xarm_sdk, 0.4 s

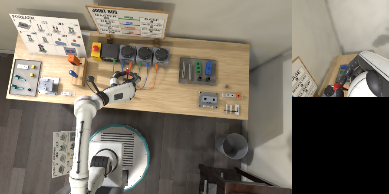R 576 -162 1230, 76 -7 -64, -9 -100 -1, 2, tips 24 50 154, 26 81 157, 9 64 89, -14 61 79, -31 60 72. Base. Camera 322 -262 2205, 14 1 -99, 5 -100 0
arm.set_servo_cartesian([575.7, -161.8, 1229.5, -179.4, -49.9, -5.8])
arm.set_gripper_position(10)
arm.move_thumb(24.3, 49.7, 154.3)
arm.move_index(25.6, 81.1, 156.7)
arm.move_middle(9.2, 64.0, 89.1)
arm.move_ring(-14.5, 61.3, 79.1)
arm.move_little(-31.3, 59.5, 71.8)
base.move(0.0, 0.0, 0.0)

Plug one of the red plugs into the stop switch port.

arm.set_servo_cartesian([575.4, -161.3, 1219.7, -179.3, -49.8, -5.9])
arm.set_gripper_position(1)
arm.move_thumb(26.8, 71.6, 143.2)
arm.move_index(30.7, 59.2, 143.2)
arm.move_middle(9.2, 64.0, 89.0)
arm.move_ring(-14.8, 61.8, 78.8)
arm.move_little(-30.6, 59.4, 71.8)
base.move(0.0, 0.2, 0.0)
